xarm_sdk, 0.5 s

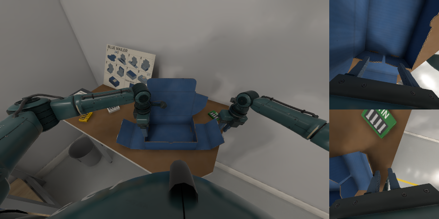R 510 -248 48, -1 15 -99, 10 -98 -15, 22. L 461 134 82, 1 1 -100, -100 -8 -1, 80. Base. Camera 107 8 574, 70 7 -71, 10 -99 0
right.set_servo_cartesian([509.7, -247.9, 48.4, -171.3, -0.6, 5.9])
right.set_gripper_position(172)
left.set_servo_cartesian([461.3, 133.8, 82.4, -179.2, 0.5, -85.3])
left.set_gripper_position(621)
base.move(0.0, 0.0, 0.0)

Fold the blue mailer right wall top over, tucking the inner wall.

right.set_servo_cartesian([506.8, -211.0, 75.8, -155.1, -0.5, 6.3])
right.set_gripper_position(460)
left.set_servo_cartesian([461.6, 135.6, 72.5, -180.2, 0.6, -85.3])
left.set_gripper_position(624)
base.move(0.0, -0.1, 0.0)
